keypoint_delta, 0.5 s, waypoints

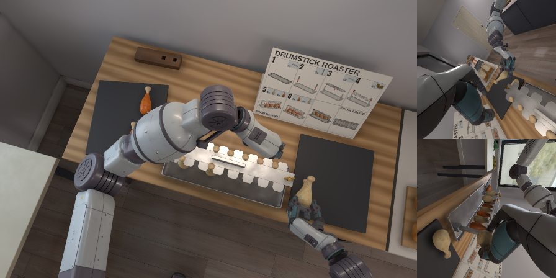R 319 1042 83, 20 52 83, -97 -1 24, 21, tips 21 28 153, 23 85 155, 9 55 80. L 172 873 238, 30 93 23, -81 12 57, 25, tips 21 -26 153, 22 -90 155, 9 -54 93. Base. Camera 1216, 0 96 28, 100 0 0

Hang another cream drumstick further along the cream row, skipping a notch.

R434503523477414539507414529t501513497i502488497m500500500 L504512503496500505504500499t500500500i500500500m500500500 B500500500
